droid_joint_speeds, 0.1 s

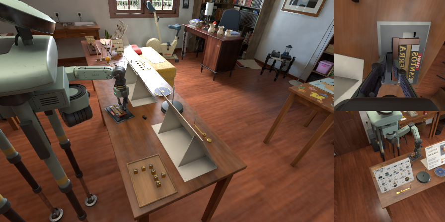R joints -110 93 85 130 -96 -92 56, 483 258 42, 0 0 -100, -97 -24 0, 18. Torso joints 612. Base. Camera 307 -720 746, 37 71 -60, 90 -42 6

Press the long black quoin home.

[0.01, 0.02, -0.05, -0.02, -0.05, -0.03, 0.00, 0.85, 0.000, 0.000, 0.000, 0.00]
